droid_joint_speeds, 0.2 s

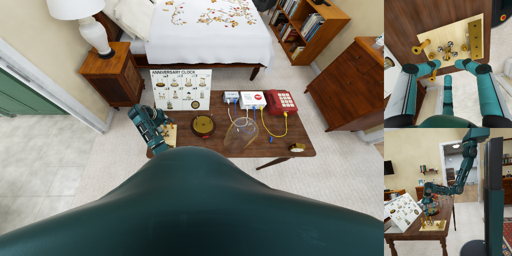R joints -32 23 88 -40 -100 -111, 483 172 138, 0 0 -100, -67 75 0, 34, tips 0 -26 153, 22 12 153, -22 13 153. Torso joints 756. Base. Head -3 62. Camera 94 -3 851, 46 -2 -89, -5 -100 0

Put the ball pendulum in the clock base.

[0.03, -0.06, -0.28, -0.01, 0.13, 0.37, 0.77, 0.000, 0.000, 0.000, 0.000, 0.000, 0.000, 0.000, 0.000, 0.000, 0.000, 0.000, 0.000, 0.00, 0.00, 0.00]
